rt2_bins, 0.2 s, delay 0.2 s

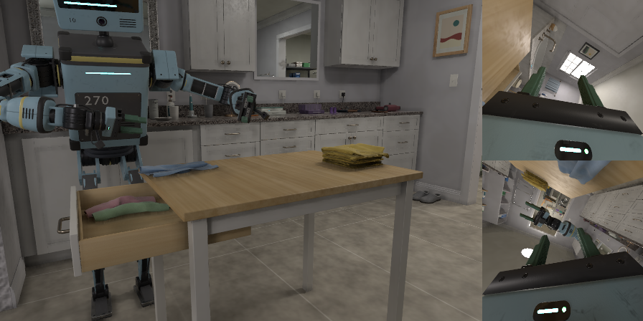R 440 63 933, -2 99 -16, -78 -11 -62, 55. L 606 405 982, 88 -46 -11, 21 19 96, 64. Base. Camera 1630 -150 1017, -87 45 -18, 46 89 -1

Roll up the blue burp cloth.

0 126 127 126 126 102 138 129 123 121 127 150 114 114 97 128 128 128
